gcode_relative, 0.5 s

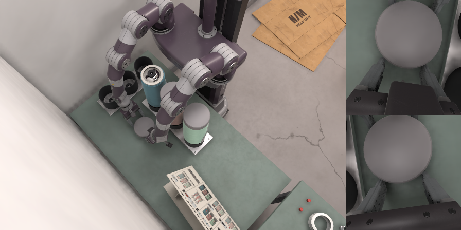R 425 -61 24, 0 41 -91, 100 -1 0, 73. L 426 68 26, 0 -40 -92, -100 0 0, 72. Base. Camera 620 516 1574, -22 -27 -94, -71 70 -4

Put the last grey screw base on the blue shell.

T1 G91 G1 X3.2 Y-0.1 Z50.9 A0.0 B0.0 C0.0 S72.8
T2 G91 G1 X3.3 Y0.5 Z50.5 A-0.2 B0.1 C0.4 S72.0
